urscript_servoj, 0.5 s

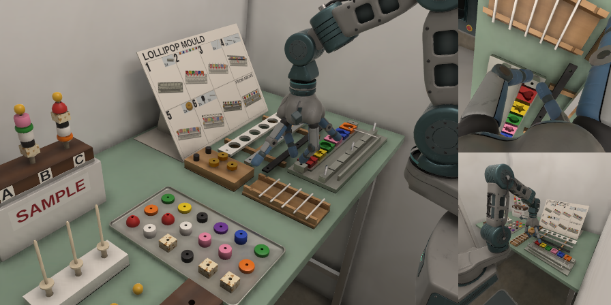R joints 16 -18 10 122 -2 54 27, 513 -22 923, -10 2 -99, 92 -38 -10, 14, tips 0 -16 157, 124 0 138, 0 16 157, -124 0 138. Torso joints 585. Base. Camera 143 758 1434, 51 -68 -52, -79 -62 4
servoj([0.2743, -0.3214, 0.1782, 2.1241, -0.0381, 0.9374, 0.4633])
rq_move(233)
set_thumb([0.000, -0.016, 0.157])
set_index([0.124, 0.000, 0.138])
set_middle([0.000, 0.016, 0.157])
set_ring([-0.124, 0.000, 0.138])
set_torso([0.585])
set_base([0.000, 0.000, 0.0000])

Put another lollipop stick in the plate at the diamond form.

servoj([0.1898, -0.3831, 0.2346, 2.0494, -0.0557, 0.9769, 0.3638])
rq_move(232)
set_thumb([0.000, -0.017, 0.157])
set_index([0.123, 0.000, 0.139])
set_base([0.000, 0.000, -0.0003])
